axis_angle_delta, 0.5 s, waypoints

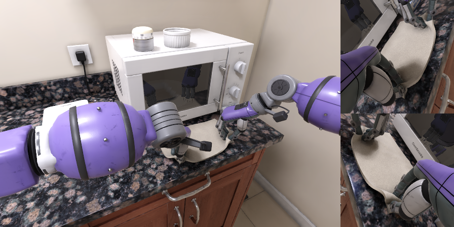R 491 -402 15, 1 0 -100, 77 64 1, 3, tips 16 41 122, 21 58 124, 4 59 124, -13 57 121. L 482 -216 15, 1 0 -100, -77 64 -1, 0, tips 17 -44 120, 21 -59 124, 4 -59 124, -12 -58 122. Camera 168 -36 413, 75 -35 -56, -42 -91 0

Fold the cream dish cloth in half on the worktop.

right position: 0.3 0.1 -0.4; rotation: -0.36 0.93 -0.02 0.3; gripper: 0.0; thumb: 0.2 2.0 -0.9; index: -0.1 -1.2 -0.4; middle: 0.0 -0.6 -0.2; ring: 0.0 -0.1 0.0
left position: 0.4 -0.1 -0.4; rotation: 0.85 0.48 0.23 0.4; gripper: 0.0; thumb: 0.1 -1.6 -0.7; index: -0.1 1.4 -0.5; middle: 0.0 0.8 -0.2; ring: 0.0 0.4 0.0
